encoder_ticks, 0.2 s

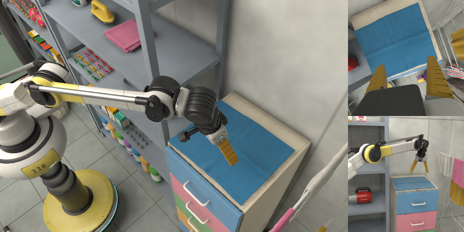R joints -31 63 86 13 79 -50, 710 474 1158, 5 28 -96, 98 -18 0, 111. Torso joints 215. Camera 1016 84 1927, -51 37 -78, 67 74 -8
1695,2769,3021,2191,2952,1482,111,215

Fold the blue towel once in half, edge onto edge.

1699,2768,3023,2197,2951,1507,111,215
